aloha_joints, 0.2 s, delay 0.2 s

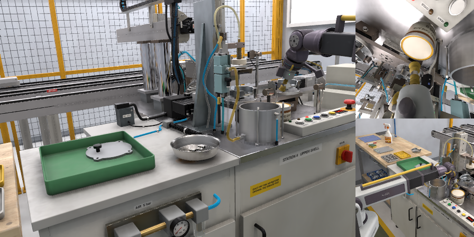R joints 53 95 82 92 0 -67 -52, 497 -590 142, 28 -37 -89, 7 93 -36, 40. Torso joints 630. Camera 577 538 338, 26 -93 -26, -96 -26 -6
[0.923, 1.652, 0.082, 0.092, 0.001, -1.174, -0.908, 1.00, 0.630]

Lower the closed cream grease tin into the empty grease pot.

[0.933, 1.652, 0.099, 0.109, 0.003, -1.317, -0.764, 1.00, 0.630]
